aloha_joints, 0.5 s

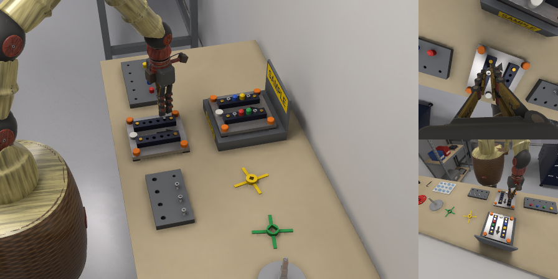R joints -37 23 35 89 0 34 -165, 487 340 91, 0 0 -100, 37 -93 0, 10. Torso joints 269. Base. Camera 308 -1055 1298, 17 70 -69, 97 -23 0
[-0.639, 0.398, 0.603, 1.546, -0.003, 0.587, -2.882, 0.07, 0.269, 0.000, 0.000, 0.000]

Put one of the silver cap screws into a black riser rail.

[-0.639, 0.414, 0.613, 1.542, -0.003, 0.567, -2.881, 0.00, 0.269, 0.000, 0.000, 0.000]
